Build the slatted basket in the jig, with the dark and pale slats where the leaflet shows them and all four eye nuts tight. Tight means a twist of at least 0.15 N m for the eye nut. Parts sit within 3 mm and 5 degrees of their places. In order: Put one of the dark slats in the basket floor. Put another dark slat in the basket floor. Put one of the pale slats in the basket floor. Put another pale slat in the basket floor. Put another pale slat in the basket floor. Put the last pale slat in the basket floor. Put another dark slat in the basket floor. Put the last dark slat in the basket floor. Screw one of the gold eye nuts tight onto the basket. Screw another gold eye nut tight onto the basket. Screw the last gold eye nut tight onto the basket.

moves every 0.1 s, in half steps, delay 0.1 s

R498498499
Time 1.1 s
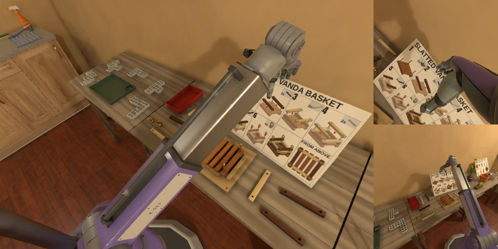C547 R561605384500600500554500584093t515490622i521603619m504605623r487605619l472601598e531568348

R498486499
R500470500
R501468498
hold
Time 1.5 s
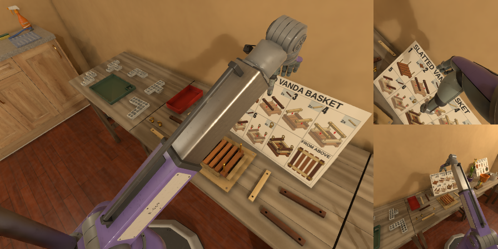C547 R561601384500600500554500584093t515490622i521603619m504605623r487605619l472601598e531565348

hold
hold
hold
Ri501500500r500493502l500498501
Ri502500500m501500500r500464501l501481507
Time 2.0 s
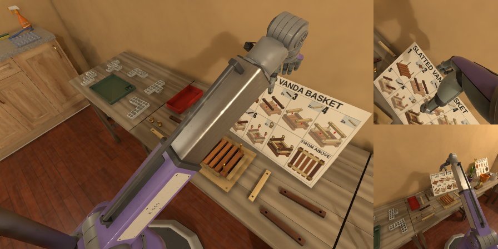C547 R561600384500600500554500584093t515490622i521603619m504605623r487605620l472601598e531564348

Ri502500500m502500500r501442485l504457503
Rm502500500r503440464l509440482
Rr504462462l509452467
Rr503484473
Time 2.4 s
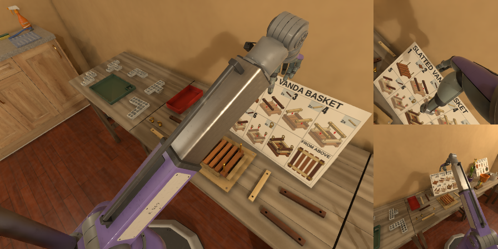C547 R561600384500600500554500584093t515490622i523603619m506605623r490540598l477547595e531564348

Rr501498490l502495487
Rr500499495l502499498
Rl501499498
Rr500499497
hold
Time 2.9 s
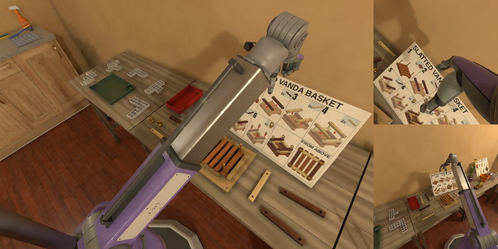C547 R561600384500600500554500584093t515490622i523603619m506605623r491532580l481532572e531564348

Rl501500498e499498502
Rl501500499
R498500499e499500502
hold
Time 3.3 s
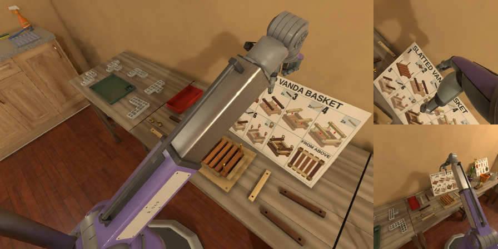C547 R561600384500600500554500584093t515490622i523603619m506605623r491532579l481532571e531563348

Re499498502
hold
Re501498498
Re500498500
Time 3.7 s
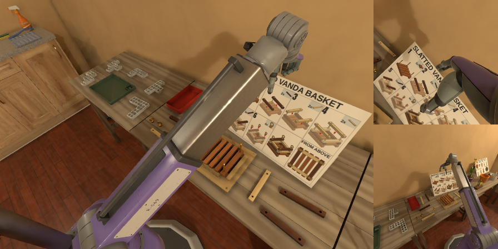C547 R561600384500600500554500584093t515490622i523603619m506605623r491532578l481532571e531563348

Re498496499
Re498498499
Re499498502
Re498494499
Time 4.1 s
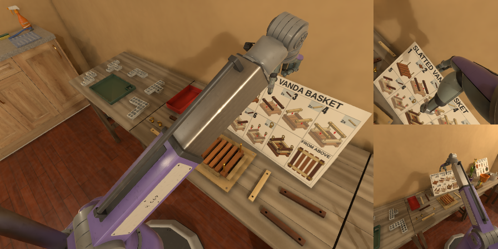C547 R561600384500600500554500584093t515490622i523603619m506605623r491532578l481532571e530562348

Re498496499
Re497496500
Re498496499
Re498496499
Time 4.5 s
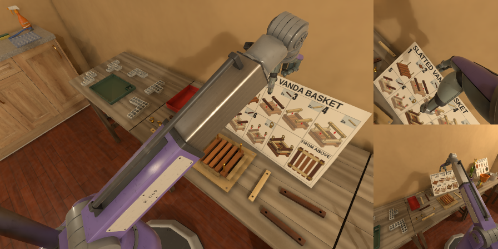C547 R561600384500600500554500584093t515490622i523603619m506605623r491532578l481532571e530562348

R498500499e497496500
Re498496499
Re498494499
Re498494499
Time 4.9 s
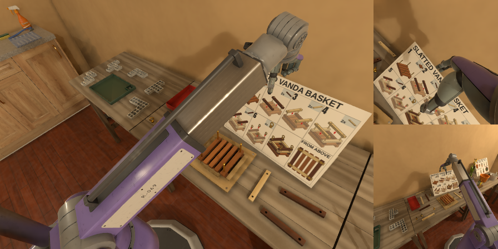C547 R561600384500600500554500584093t515490622i523603619m506605623r491532578l481532571e530561348

Re498494499
Re498494499
Re498494499
Re498494499
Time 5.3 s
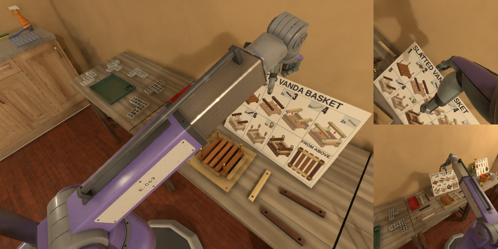C547 R561600384500600500554500584093t515490622i523603619m506605623r491532578l481532571e529559347

Re498494499
Re498494499
Re498494499
Re498494499
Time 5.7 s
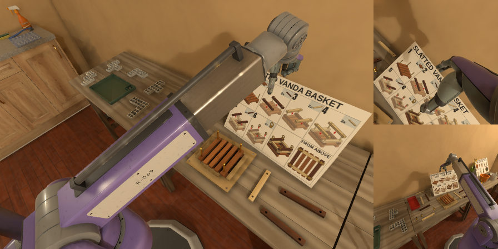C547 R561600384500600500554500584093t515490622i523603619m506605623r491532578l481532571e529558347

Re498492499
Re498494499
Re498492499
Re498494499
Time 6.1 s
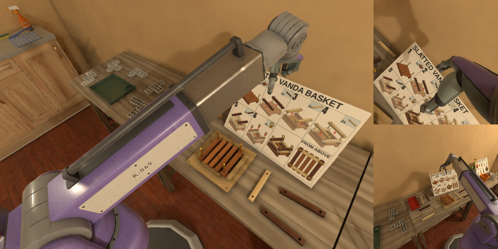C547 R561600384500600500554500584093t515490622i523603619m506605623r491532578l481532571e528557347

R501496498e498490499
Re500492500
Re498492499
Re498494499
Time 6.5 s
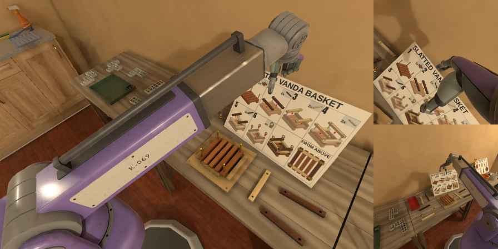C547 R561600384500600500554500584093t515490622i523603619m506605623r491532578l481532571e528555347

R498498499e497494498
Re498494499
Re498494499
hold
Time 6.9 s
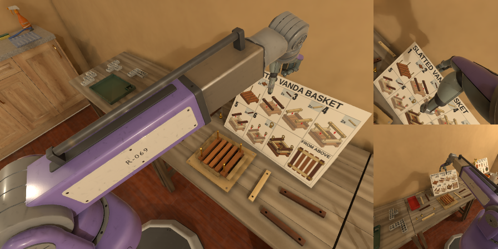C547 R561600384500600500554500584093t515490622i523603619m506605623r491532578l481532571e528554346

Re498496499
R498496499
Re499496502
hold
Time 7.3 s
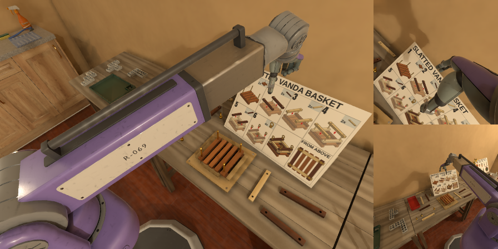C547 R561600384500600500554500584093t515490622i523603619m506605623r491532578l481532571e528553346

hold
hold
hold
hold
R504504478t500503500i500498501m500497500
